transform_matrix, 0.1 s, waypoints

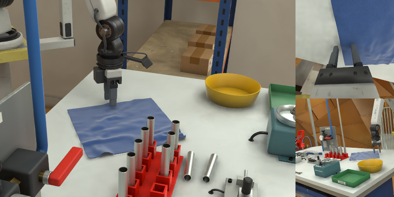R 388 216 923, 0 0 -100, 99 -13 0, 33. Camera 1230 -190 1374, -77 48 -43, 51 86 4
matrix: 0.127 0.992 0.003 0.388 0.992 -0.127 0.000 0.216 0.001 0.003 -1.000 0.923; gripper: 0.033

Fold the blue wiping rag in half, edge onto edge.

matrix: 0.127 0.992 0.004 0.388 0.992 -0.127 0.001 0.216 0.001 0.004 -1.000 0.913
